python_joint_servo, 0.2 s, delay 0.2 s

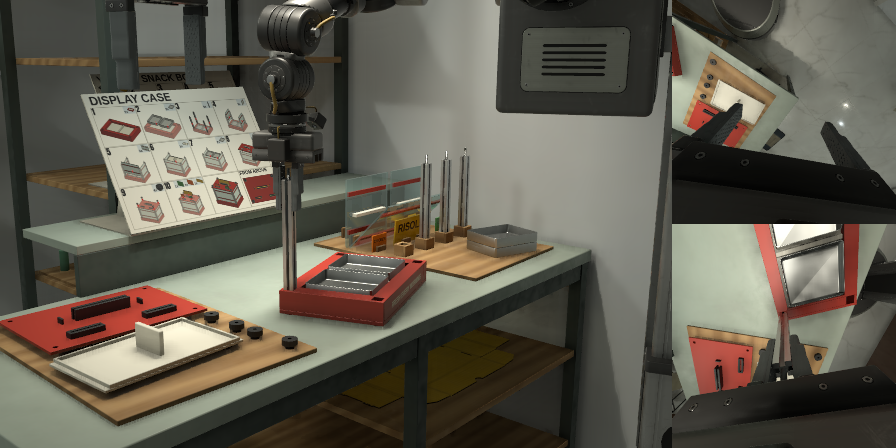R joints 94 4 -115 87 -66 5 83, 520 -55 197, 0 0 -100, -100 -2 0, 18. L joints -29 132 28 118 -64 27 145, 432 421 427, 0 0 -100, 0 100 0, 110. Torso joints 916. Base. Camera -50 1121 454, 37 -90 -22, -92 -38 0
right.servo_j([1.645, 0.070, -2.008, 1.522, -1.145, 0.095, 1.440])
right.gripper.move(0.018)
left.servo_j([-0.506, 2.311, 0.486, 2.061, -1.116, 0.479, 2.539])
left.gripper.move(0.110)
torso.move(0.916)
base.move(0.000, 0.000, 0.000)

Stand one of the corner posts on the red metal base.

right.servo_j([1.640, 0.068, -2.010, 1.521, -1.143, 0.089, 1.441])
right.gripper.move(0.000)
